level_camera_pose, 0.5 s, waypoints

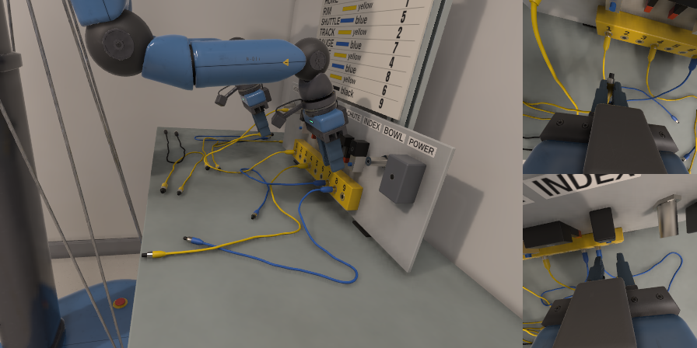R 183 220 648, 41 91 11, 26 0 -97, 26. L 34 232 893, 41 90 13, 29 1 -96, 13. Base. Camera 362, 4 38 92, 99 -12 0
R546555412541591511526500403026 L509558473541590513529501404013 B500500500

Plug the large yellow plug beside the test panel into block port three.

L526570464542590511526500403000
